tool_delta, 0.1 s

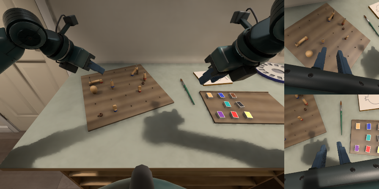R 195 210 309, -13 87 48, 97 0 26, 28. L -158 227 396, 38 75 54, 83 -1 -56, 27. Base. Head 0 41. Camera 395, 0 66 75, 100 0 0

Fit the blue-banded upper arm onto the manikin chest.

R500500500 L515494523496502505505 B500500500
